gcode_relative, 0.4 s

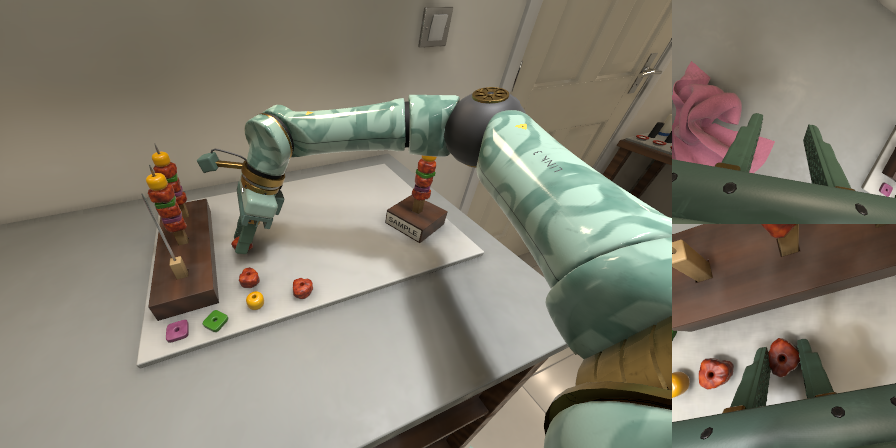R 615 -155 42, 13 40 -91, 95 -31 0, 29. L 598 325 250, 43 3 -90, 8 -100 1, 44. Base. Head -37 39. Camera 189 -52 402, 62 -47 -62, -61 -80 0

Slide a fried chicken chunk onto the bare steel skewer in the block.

T1 G91 G1 X-12.7 Y23.8 Z57.5 A0.2 B0.4 C-12.4 S24.2
